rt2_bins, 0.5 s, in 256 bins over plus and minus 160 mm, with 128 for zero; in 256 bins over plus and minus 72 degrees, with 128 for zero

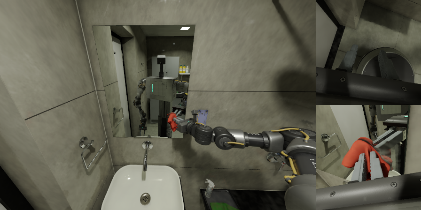R 620 -381 1337, 99 6 -11, 6 -100 0, 10. L 247 196 719, 50 -18 -85, -34 -94 0, 44. Base. Head -24 22. Camera 131 -36 1670, 85 -38 -37, -41 -91 0

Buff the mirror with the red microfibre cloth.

0 128 129 32 128 143 128 243 128 128 128 128 128 128 153 128 128 128 128 128
